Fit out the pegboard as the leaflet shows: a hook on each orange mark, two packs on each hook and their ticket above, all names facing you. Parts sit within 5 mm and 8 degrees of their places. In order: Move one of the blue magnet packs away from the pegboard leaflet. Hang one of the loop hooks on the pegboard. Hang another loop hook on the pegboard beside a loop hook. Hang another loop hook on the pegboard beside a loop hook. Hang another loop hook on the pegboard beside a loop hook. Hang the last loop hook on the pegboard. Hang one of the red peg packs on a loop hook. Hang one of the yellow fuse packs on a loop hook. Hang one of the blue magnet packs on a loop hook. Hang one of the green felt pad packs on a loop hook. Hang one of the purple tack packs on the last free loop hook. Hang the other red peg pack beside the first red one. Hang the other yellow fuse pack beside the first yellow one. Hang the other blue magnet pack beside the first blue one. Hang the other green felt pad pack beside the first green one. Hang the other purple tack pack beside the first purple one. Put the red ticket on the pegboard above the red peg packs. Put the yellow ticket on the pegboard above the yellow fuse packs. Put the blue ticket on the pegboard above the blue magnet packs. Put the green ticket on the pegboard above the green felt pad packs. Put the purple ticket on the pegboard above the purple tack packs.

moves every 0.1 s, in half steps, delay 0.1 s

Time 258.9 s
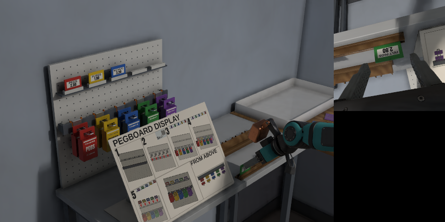C524 R578699589451571551428500431070

R492510509
R485522519
R475536529
R471542533
R472540529
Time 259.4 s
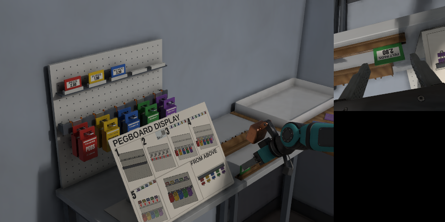C524 R577701591451571551428500431070

R478532523
R486520514
hold
hold
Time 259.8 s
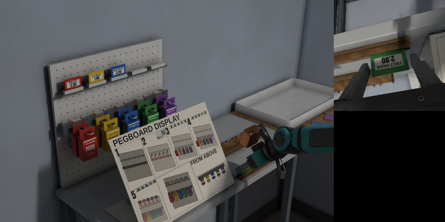C524 R572708596451571551428500431070

hold
hold
R501498499499500501483
hold
hold
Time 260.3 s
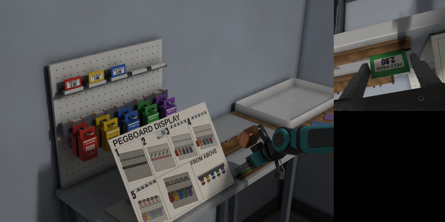C524 R572709596451571551428500431062

hold
R501488499
R501468499500500500493
R496440499
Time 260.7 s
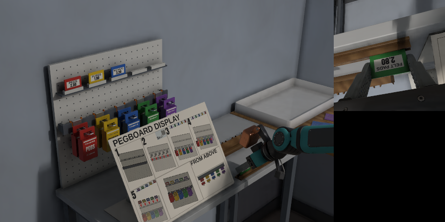C524 R572708596451571550428499431059

R487408499
R475384500
R459370502
R443366504
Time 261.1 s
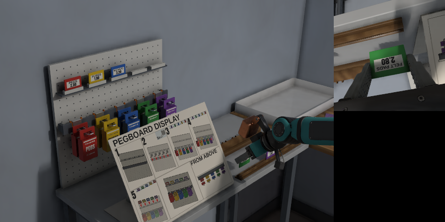C524 R571697596451571550428499431059

R431366503
R424366504
R419368503
R415370504
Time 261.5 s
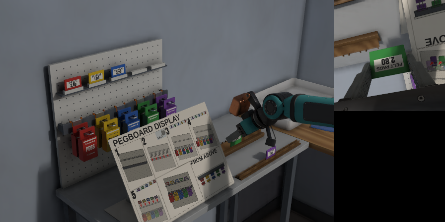C524 R562679597451571550428500431059

R414374506
R412374507
R410376510
R404380513
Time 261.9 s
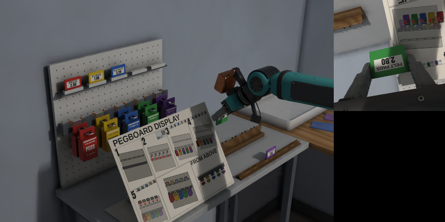C524 R547657598451571550428500431059

R400388520501500501500
R394396526
R389402532
R383408538
